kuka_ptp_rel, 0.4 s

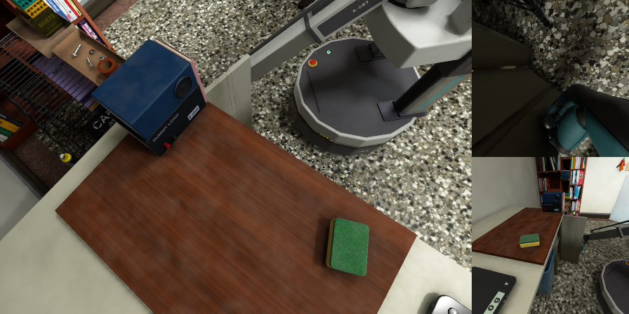R joints 5 50 307 42 -70 32, 613 124 198, -40 89 -23, 29 -11 -95, 11, tips 2 35 118, 20 64 123, 4 58 122, -12 59 120, -28 61 108. Torso joints 355. Camera 634 647 1260, 3 -34 -94, -99 14 -8

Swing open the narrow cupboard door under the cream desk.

PTP_REL {A1 0.21, A2 0.09, A3 0.1, A4 -0.12, A5 -0.18, A6 -0.07}
GRIP(52.4)
SET_thumb({thumb_x 10.9, thumb_y -18.7, thumb_z 2.6})
SET_index({index_x 0.0, index_y 14.0, index_z 0.0})
SET_middle({middle_x -0.6, middle_y 19.8, middle_z 0.6})
SET_ring({ring_x 0.0, ring_y 18.3, ring_z -0.5})
SET_little({little_x -0.3, little_y 16.4, little_z -0.9})
